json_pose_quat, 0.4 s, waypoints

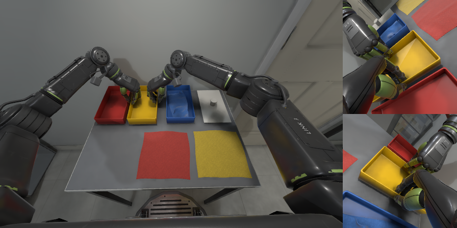R 548 54 49, 0 -1 -100, 1 100 -1, 0, tips 16 43 123, 22 55 125, 4 56 124, -12 57 121, -28 54 109. L 548 175 49, 0 12 -99, 1 99 12, 0, tips 16 -38 124, 25 -50 125, 4 -51 124, -12 -50 122, -27 -49 109. Base. Camera 101 -1 490, 63 -2 -77, -3 -100 0
{"right": {"position": [0.548, 0.054, 0.049], "rotation": [0.000, -0.006, -1.000, 0.003], "gripper": 0.000, "thumb": [0.016, 0.043, 0.123], "index": [0.022, 0.055, 0.125], "middle": [0.004, 0.056, 0.124], "ring": [-0.012, 0.057, 0.121], "little": [-0.028, 0.054, 0.109]}, "left": {"position": [0.548, 0.175, 0.049], "rotation": [0.001, -0.007, -0.998, -0.062], "gripper": 0.000, "thumb": [0.016, -0.038, 0.124], "index": [0.025, -0.050, 0.125], "middle": [0.004, -0.051, 0.124], "ring": [-0.012, -0.050, 0.122], "little": [-0.027, -0.049, 0.109]}, "base": [0.000, 0.000, 0.000]}

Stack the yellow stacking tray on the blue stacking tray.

{"right": {"position": [0.548, 0.050, 0.081], "rotation": [0.000, -0.007, -1.000, 0.004], "gripper": 0.001, "thumb": [0.018, 0.069, 0.110], "index": [0.020, 0.039, 0.118], "middle": [0.004, 0.051, 0.122], "ring": [-0.012, 0.053, 0.120]}, "left": {"position": [0.549, 0.172, 0.081], "rotation": [0.000, -0.007, -0.998, -0.063], "thumb": [0.018, -0.065, 0.111], "index": [0.019, -0.034, 0.117], "middle": [0.004, -0.046, 0.121], "ring": [-0.011, -0.045, 0.119]}}
